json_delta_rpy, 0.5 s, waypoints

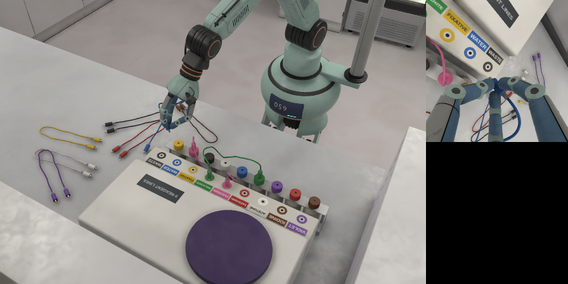R 649 -161 230, 47 -19 -86, 14 -95 29, 10, tips 0 -13 146, 12 4 147, -12 4 147. Base. Camera 1360 392 1027, -62 -35 -70, -50 86 1

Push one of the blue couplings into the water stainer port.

{"arm": {"position": {"x": 23.1, "y": 38.8, "z": -17.7}, "rotation": {"roll": -24.3, "pitch": 5.6, "yaw": 17.3}, "grip": 0.00, "thumb": {"thumb_x": 0.0, "thumb_y": 0.2, "thumb_z": 0.0}, "index": {"index_x": -10.8, "index_y": -1.6, "index_z": -4.8}, "middle": {"middle_x": 11.0, "middle_y": -1.3, "middle_z": -4.8}}, "base": {"forward": -0.2, "left": 0.2, "turn_left": 0.0}}
